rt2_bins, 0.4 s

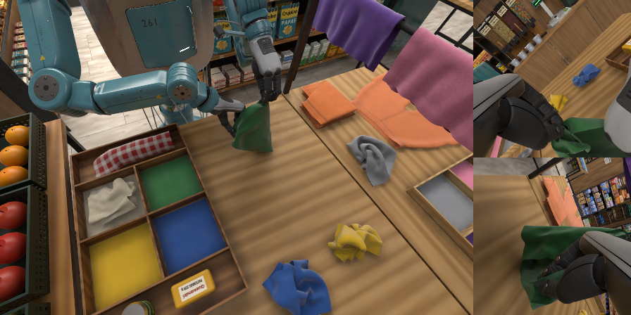R 522 41 879, 37 4 -93, 0 100 4, 0, tips 15 42 124, 23 50 125, 3 47 124. L 536 116 996, 24 -2 -97, -97 9 -24, 0, tips 14 -43 123, 19 -55 125, 4 -52 124. Base. Camera 858 -183 1379, -44 30 -85, 52 86 4

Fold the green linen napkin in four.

0 109 110 152 135 149 116 255 128 128 128 128 128 128 128 128 128 112 128 134 127 123 111 255 128 128 128 128 128 128 128 128 128 128 128 128
